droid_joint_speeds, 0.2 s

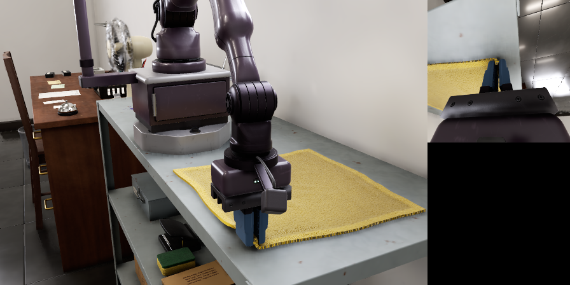R joints 9 66 -1 72 1 42 -6, 499 -81 862, 0 0 -100, -7 -100 0, 7. Camera 925 -323 1153, -87 38 -31, 41 91 -2

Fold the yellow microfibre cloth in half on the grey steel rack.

[-0.09, -0.55, -0.01, 0.49, 0.00, 0.06, 0.08, 0.92]
